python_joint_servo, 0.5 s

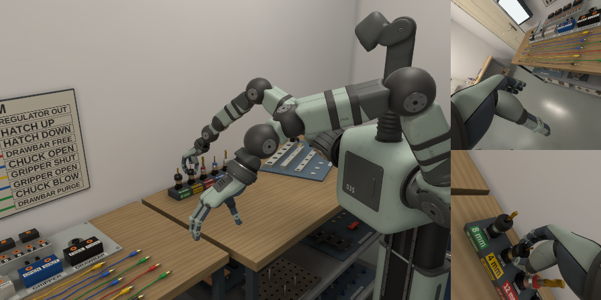R joints 140 43 -43 80 -6 -7 -1, 407 -689 947, 0 1 -100, 61 -79 -1, 27, tips 13 20 104, 20 59 105, 5 59 105, -8 34 50. L joints 153 1 31 91 32 -25 0, 571 73 1155, 0 0 -100, -100 0 0, 81, tips 13 10 103, 18 -89 104, 3 -89 105, -11 -90 102. Torso joints 743. Base. Camera 799 722 1579, -34 -87 -35, -93 37 -3
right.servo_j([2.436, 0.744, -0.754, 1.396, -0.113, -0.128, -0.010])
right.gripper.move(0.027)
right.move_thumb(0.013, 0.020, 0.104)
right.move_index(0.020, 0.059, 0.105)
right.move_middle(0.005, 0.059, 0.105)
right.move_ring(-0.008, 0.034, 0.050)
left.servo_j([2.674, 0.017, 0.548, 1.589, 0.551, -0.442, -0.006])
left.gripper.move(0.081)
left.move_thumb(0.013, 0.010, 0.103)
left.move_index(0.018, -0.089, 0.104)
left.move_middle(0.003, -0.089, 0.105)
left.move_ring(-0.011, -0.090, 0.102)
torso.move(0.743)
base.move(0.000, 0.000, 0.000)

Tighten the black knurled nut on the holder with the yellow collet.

right.servo_j([2.068, 0.603, -0.446, 1.049, 0.606, -0.628, 0.820])
right.gripper.move(0.014)
right.move_thumb(0.014, 0.024, 0.103)
right.move_index(0.019, 0.058, 0.104)
right.move_middle(0.005, 0.057, 0.104)
right.move_ring(-0.008, 0.035, 0.048)
left.servo_j([2.676, 0.016, 0.550, 1.591, 0.552, -0.441, -0.004])
